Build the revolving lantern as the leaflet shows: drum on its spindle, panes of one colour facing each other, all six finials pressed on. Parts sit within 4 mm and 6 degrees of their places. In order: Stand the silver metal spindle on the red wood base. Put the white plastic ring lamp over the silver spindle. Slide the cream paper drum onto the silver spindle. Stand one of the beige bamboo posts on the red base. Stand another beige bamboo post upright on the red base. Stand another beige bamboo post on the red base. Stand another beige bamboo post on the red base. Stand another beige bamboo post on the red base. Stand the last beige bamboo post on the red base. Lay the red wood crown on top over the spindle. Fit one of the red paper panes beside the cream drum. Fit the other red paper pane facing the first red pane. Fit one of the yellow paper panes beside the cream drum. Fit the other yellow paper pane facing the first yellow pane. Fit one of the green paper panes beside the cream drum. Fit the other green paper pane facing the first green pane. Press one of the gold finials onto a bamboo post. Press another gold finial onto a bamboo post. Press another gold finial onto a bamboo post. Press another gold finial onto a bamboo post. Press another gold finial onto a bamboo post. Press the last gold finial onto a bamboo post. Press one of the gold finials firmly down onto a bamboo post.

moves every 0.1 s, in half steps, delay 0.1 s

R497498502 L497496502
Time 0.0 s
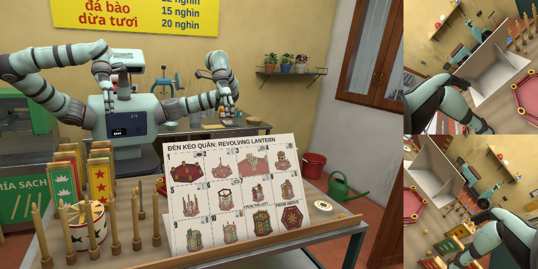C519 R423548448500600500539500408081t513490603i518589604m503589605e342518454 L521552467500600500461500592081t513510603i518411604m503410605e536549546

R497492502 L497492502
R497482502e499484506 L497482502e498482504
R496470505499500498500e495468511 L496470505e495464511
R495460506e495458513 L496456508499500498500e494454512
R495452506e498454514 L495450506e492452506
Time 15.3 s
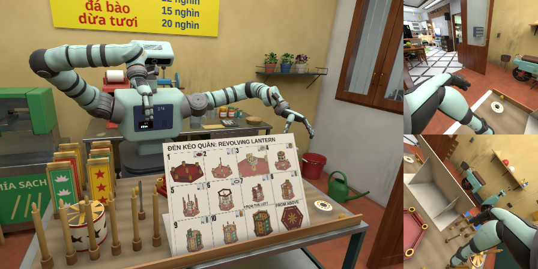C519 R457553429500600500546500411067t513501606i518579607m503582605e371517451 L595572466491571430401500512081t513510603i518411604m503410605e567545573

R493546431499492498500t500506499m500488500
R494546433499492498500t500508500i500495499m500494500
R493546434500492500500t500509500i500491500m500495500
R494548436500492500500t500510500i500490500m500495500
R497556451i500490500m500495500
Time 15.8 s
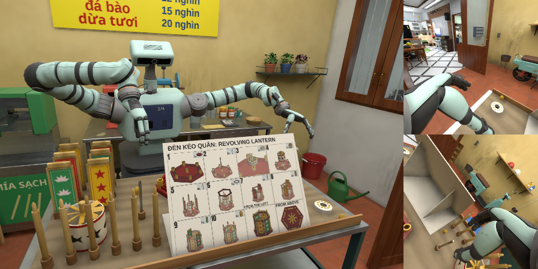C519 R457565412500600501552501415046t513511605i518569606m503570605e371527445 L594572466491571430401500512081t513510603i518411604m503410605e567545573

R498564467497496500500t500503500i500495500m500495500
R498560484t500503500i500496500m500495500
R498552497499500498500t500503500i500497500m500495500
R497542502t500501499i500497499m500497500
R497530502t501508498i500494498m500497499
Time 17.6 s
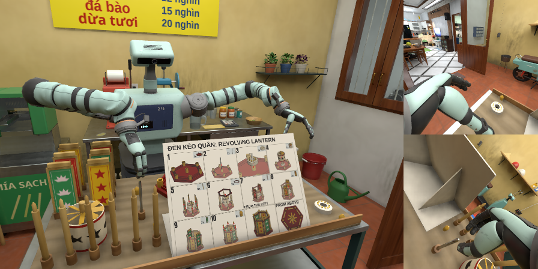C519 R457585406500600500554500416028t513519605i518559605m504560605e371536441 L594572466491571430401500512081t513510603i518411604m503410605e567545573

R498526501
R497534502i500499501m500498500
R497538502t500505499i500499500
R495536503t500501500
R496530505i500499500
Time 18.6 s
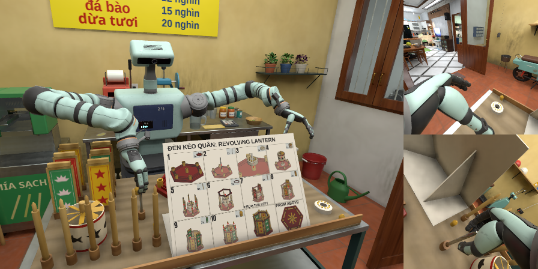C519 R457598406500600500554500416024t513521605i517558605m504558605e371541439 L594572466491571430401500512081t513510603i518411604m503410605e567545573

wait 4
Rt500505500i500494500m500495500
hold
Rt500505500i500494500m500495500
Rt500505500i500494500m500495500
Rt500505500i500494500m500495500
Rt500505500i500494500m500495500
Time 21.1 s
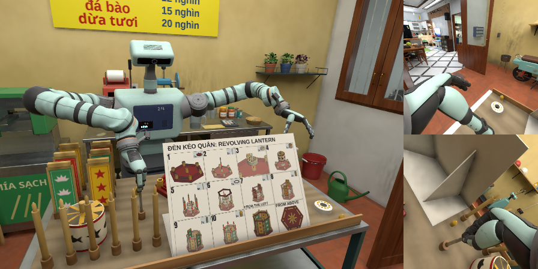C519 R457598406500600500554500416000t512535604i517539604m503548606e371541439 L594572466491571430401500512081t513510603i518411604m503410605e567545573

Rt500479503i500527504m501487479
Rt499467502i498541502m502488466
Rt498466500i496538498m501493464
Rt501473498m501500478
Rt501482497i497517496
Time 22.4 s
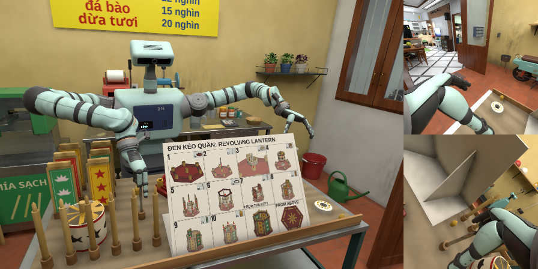C519 R457598406500600500554500416060t512489603i513588604m505537562e371541439 L594572466491571430401500512081t513510603i518411604m503410605e567545573

R497486500t500507501i500493501
R496488501t500512501i500488501
Rt500513501i500490500
Rt500509501
Rt500506499i500494499
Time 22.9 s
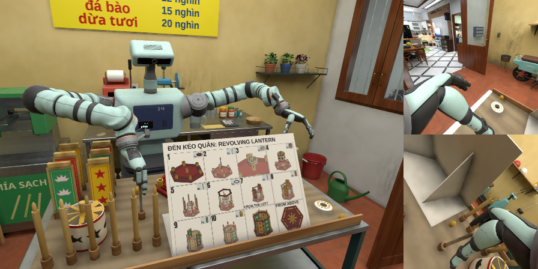C519 R457596406500600500554500416039t513503606i513574606m505537562e371541439 L594572466491571430401500512081t513510603i518411604m503410605e567545573

Rt500503498i500490499
Rt500507499
Rt500510500i500495500
Rt500502500i500497500
Rt501509500i501489499m500500498
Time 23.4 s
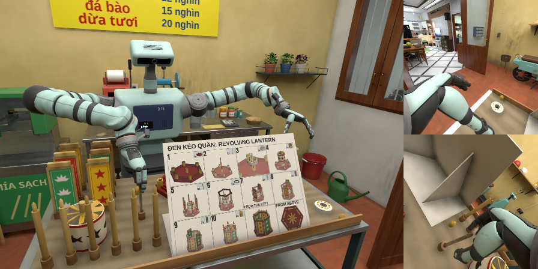C519 R457596406500600500554500416027t513511605i513564605m505537562e371541439 L594572466491571430401500512081t513510603i518411604m503410605e567545573

Rt500502500i500499500m501500500
Rt500501500i500501500m500500501
Rt500507499i500494499m500500499
Rt500502500i500498500m499500500
Rt500505500i500497500
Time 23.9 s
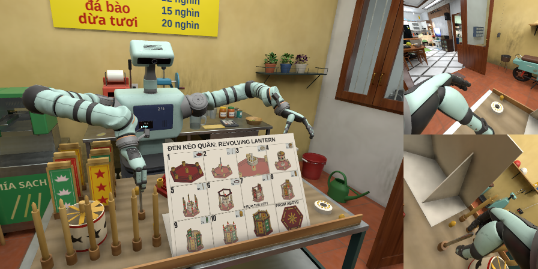C519 R457596406500600500554500416018t513517604i513558605m505537562e371541439 L594572466491571430401500512081t513510603i518411604m503410605e567545573

Rt500504500i500500501m500500501
Rt500501500i500501500
Rt500510498i501491498m500500499
Rt500501500i500499500m500500501
Rt500506499i500495499m500500499
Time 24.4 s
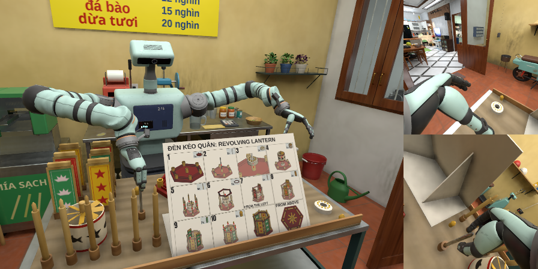C519 R457596406500600500554500416010t513523604i514554604m505536562e371541439 L594572466491571430401500512081t513510603i518411604m503410605e567545573

Rt501512497i501489497m500500498
Rt500502500i500499500m500501500
Rt499495501i499505501m500500501
Rt499491502i499509502
Rt499494501
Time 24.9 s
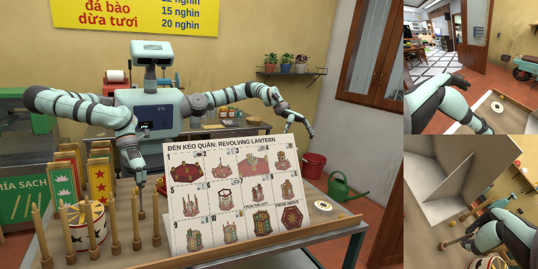C519 R457596406500600500554500416007t513525604i513553604m505537562e371541439 L594572466491571430401500512081t513510603i518411604m503410605e567545573

Rt500502501i500500501
Rt500506500i500496500
hold
Rt500506500i500495500
Rt500505500i500496500
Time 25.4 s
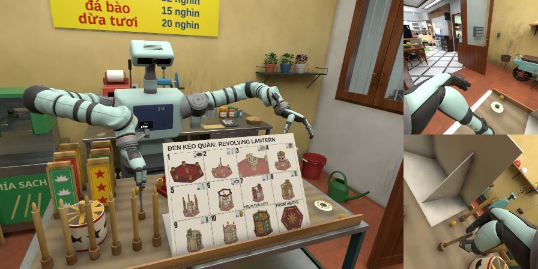C519 R457596406500600500554500416005t513527604i513553605m505536562e371541439 L594572466491571430401500512081t513510603i518411604m503410605e567545573

Rt500504500i500496500
Rt500505500i500495500
Rt500505500i501495500
Rt501504499i501496499
Rt501511495i502489495m500500498
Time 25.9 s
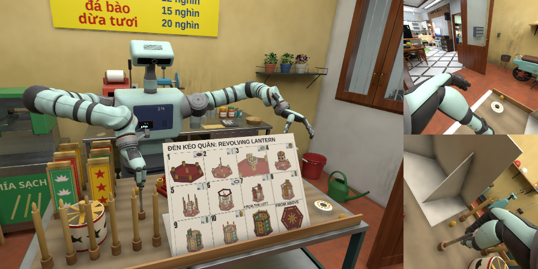C519 R457596406500600500554500416000t513532605i513549606m505537562e371541439 L594572466491571430401500512081t513510603i518411604m503410605e567545573

Rt502517492i503483492m500500497
Rt502518492i503483492
Rt502518492i503483492m500500497
Rt502512495i501488495m500500497
Rt501508498i500493498
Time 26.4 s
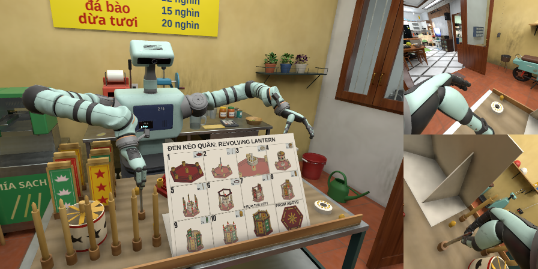C519 R457596406500600500554500416000t512533604i514547605m505537558e371541439 L594572466491571430401500512081t513510603i518411604m503410605e567545573

Rm500500497
hold
Rm500500498
R498490501m500500498
R498480501
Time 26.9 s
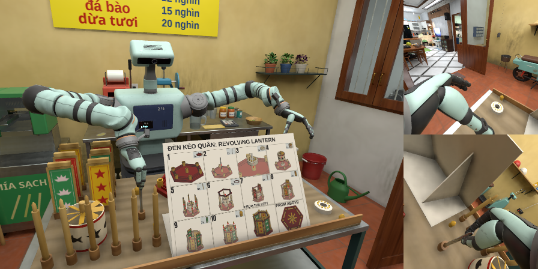C519 R457596406500600500554500416000t513533605i513548606m505537555e371540439 L594572466491571430401500512081t513510603i518411604m503410605e567545573

R498470501
R497460502500498500500m500501499
R496452501
R497446500
R502450506
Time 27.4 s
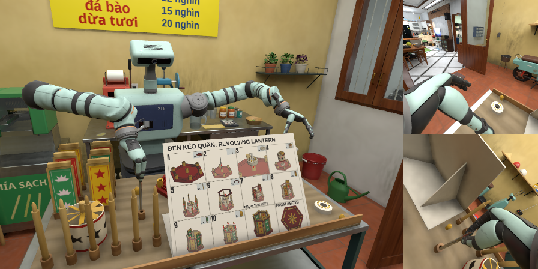C519 R457586406500600500555500416000t513533605i513548606m505538553e370536441 L594572466491571430401500512081t513510603i518411604m503410605e567545573

R507458517500498500500
R514472527500496500500
R521484537500494500500
R526492543500494500500
R528496546500494500500
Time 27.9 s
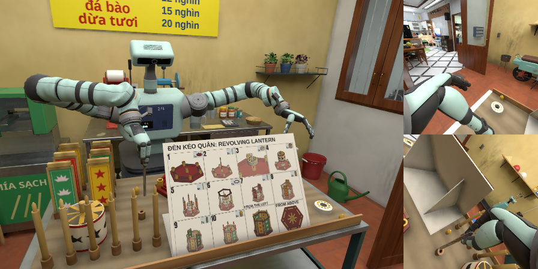C519 R461578412500600500557500418000t513533605i513548606m505538553e374532442 L594572466491571430401500512081t513510603i518411604m503410605e567545573

R527498549500492500500
R526496550500492500500
R526496548500492500500
R527498545502492499500
R527496545502494499500
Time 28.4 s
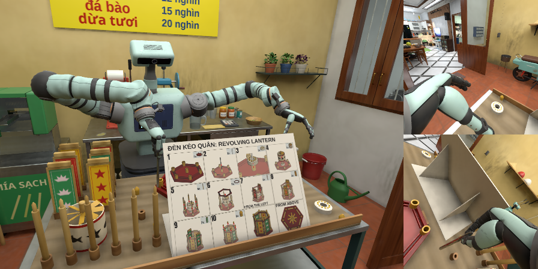C519 R469578425500600500563500422000t513533605i513548606m505538553e380530442 L594572466491571430401500512081t513510603i518411604m503410605e567545573

R525494546500494500500
R525494546499492498500
R528494546500492497500
R530494545502492499500
R530496545500492500500
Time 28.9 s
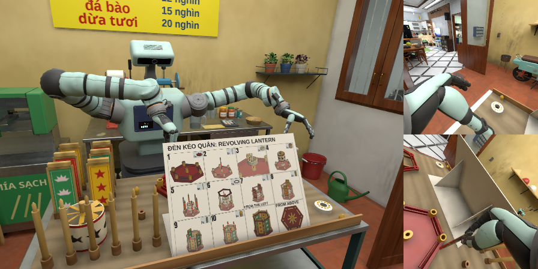C519 R477578438500600500568500427000t513533605i513548606m505538553e388527442 L594572466491571430401500512081t513510603i518411604m503410605e567545573

R528496546500492500500
R526496548500494500500
R525498549500494500500
R525500546502492499500t502508497
R520508532
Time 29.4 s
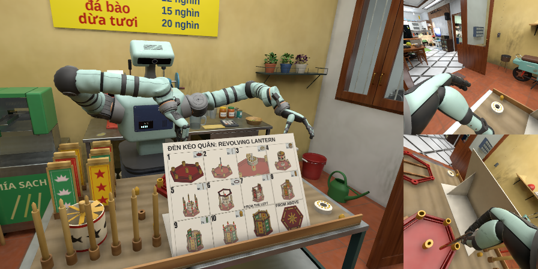C519 R486578452500600500574500432000t513533605i513548606m505538553e398525444 L595572466491571430401500512081t513510603i518411604m503410605e567545573

R510518517
R502520506499498498500
R497514502
R497506502500500500500
hold
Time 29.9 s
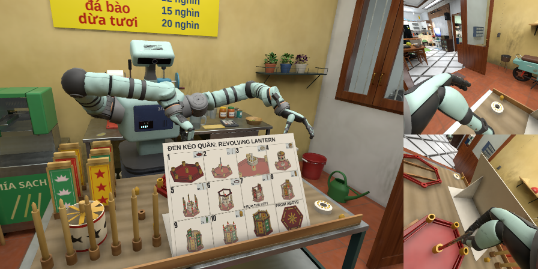C519 R488582454500600500575500433000t513533604i513548606m505538553e401527444 L594572466491571430401500512081t513510603i518411604m503410605e567545573

hold
hold
R496498501499500498500
R494500499
R494500499498500497500
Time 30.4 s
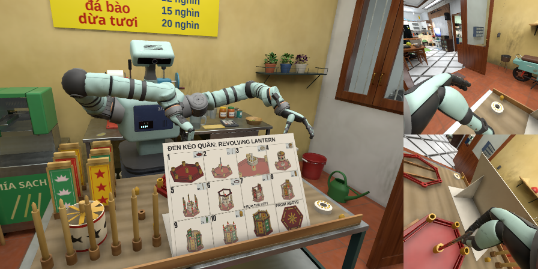C519 R488583455501600500574499433000t513533604i513548606m505538553e400528444 L595572466491571430401500512081t513510603i518411604m503410605e567545573

R494500499497500495500
R494500499497500495500
R494500502497500495500
R496500501
R497500500498500497500
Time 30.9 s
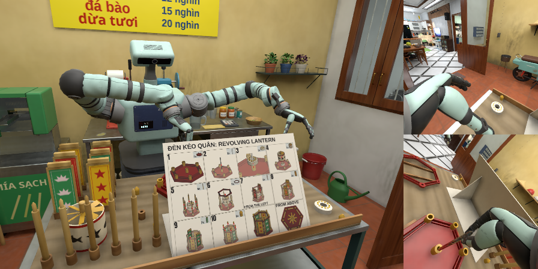C519 R487583454505600497574495433000t514533604i513548606m505538553e399528443 L594572466491571430401500512081t513510603i518411604m503410605e567545573

hold
hold
hold
Rt500507498i501491497
R498498504
R498500504
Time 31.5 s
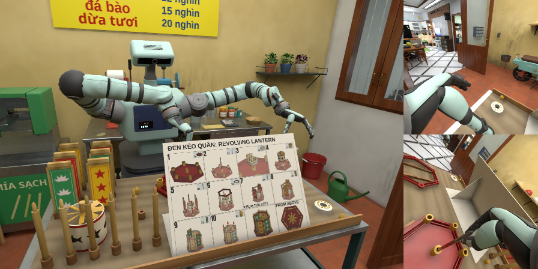C519 R488584454506600496574493433000t513533604i513548605m505538553e399528443 L594572466491571430401500512081t513510603i518411604m503410605e567545573

R497502502
R498502501
R498504501
R498506501
R497506500
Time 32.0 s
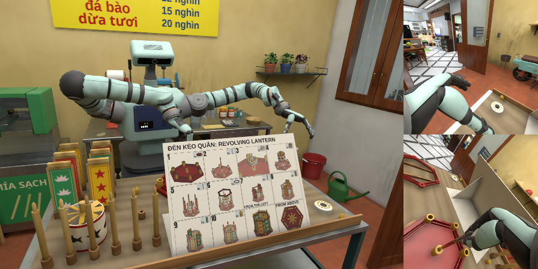C519 R488585454506600496574493433000t513532605i513548605m505538553e399529443 L594572466491571430401500512081t513510603i518411604m503410605e567545573

R497504500
R496504501
R496504501
R497504502
R497504502
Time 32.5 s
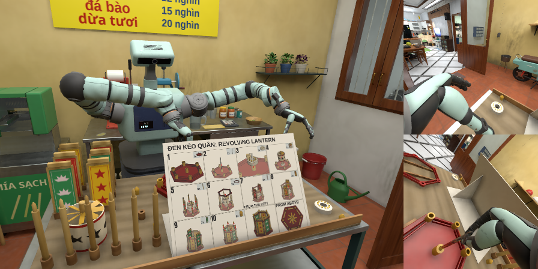C519 R488587454506600496574493433000t513532605i513548605m505538553e400530442 L594572466491571430401500512081t513510603i518411604m503410605e567545573

R497504502
R497504502
R497504502
R496506501
R497506500
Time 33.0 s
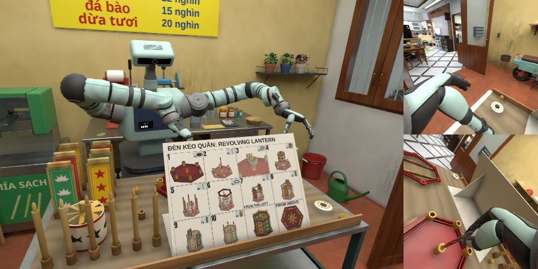C519 R488589454506600496574493433000t513532605i513548605m505538553e400531442 L594572466491571430401500512081t513510603i518411604m503410605e567545573

R498504501
R500504503
R497504502
R497504502
R498504501
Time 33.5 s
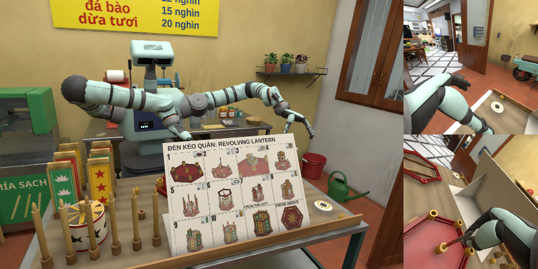C519 R488592454506600496574493433000t513532605i513548605m505538553e401532441 L594572466491571430401500512081t513510603i518411604m503410605e567545573

R498504501
R497504502
R495508503t501509497
R497496500t501512495i502488495
hold
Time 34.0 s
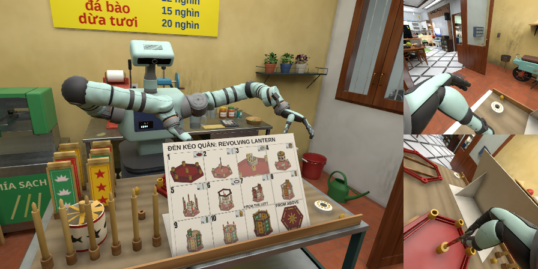C519 R488593454506600496574493433000t513533604i513548605m505538553e401533441 L594572466491571430401500512081t513510603i518411604m503410605e567545573

R498496501i502488495
hold
Ri501492497
hold
R497496502t503508497i502491496
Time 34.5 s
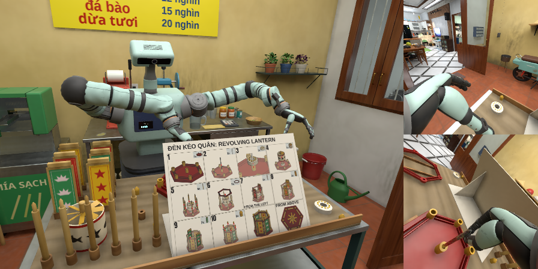C519 R488592454506600496574493433000t511538602i514544604m505538553e401533441 L594572466491571430401500512081t513510603i518411604m503410605e567545573

hold
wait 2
Rt503507498
Rt502500500i500497499m500500502
Rt502489502i499508501m500499506
Rt501482502i498514501m500499505
